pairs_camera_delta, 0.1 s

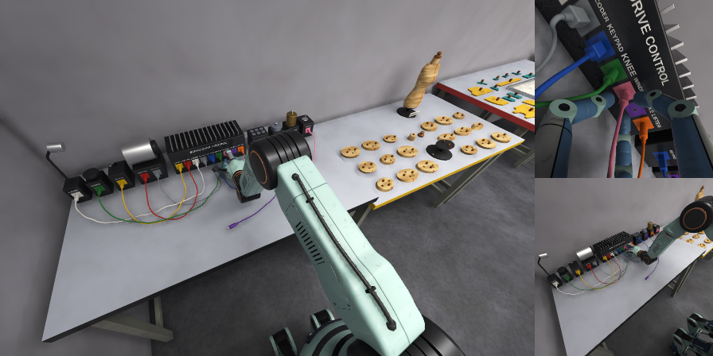R -170 -91 928, -40 -55 73, 73 -68 -11, 25, tips 0 -20 147, 20 11 147, -17 9 147. Base. Camera 681, 0 -67 -75

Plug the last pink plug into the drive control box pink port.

position x=+1 y=-2 z=-4 grip=+1 thumb thumb_x=+0 thumb_y=+0 thumb_z=+0 index index_x=+0 index_y=+0 index_z=+0 middle middle_x=+0 middle_y=+0 middle_z=+0
